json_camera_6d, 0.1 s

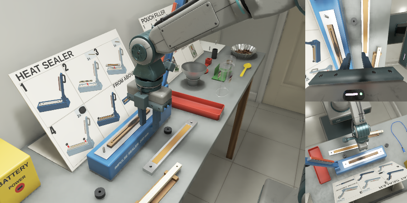R -9 61 693, 0 83 56, 83 31 -47, 33. Camera 544, 0 -83 -55
{"arm": {"position": [-0.009, 0.061, 0.693], "rotation": [0.559, -0.461, 0.689, 0.829, 0.310, -0.465], "gripper": 0.033}}

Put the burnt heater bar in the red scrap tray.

{"arm": {"position": [-0.047, 0.052, 0.695], "rotation": [0.537, -0.469, 0.701, 0.843, 0.298, -0.447], "gripper": 0.033}}
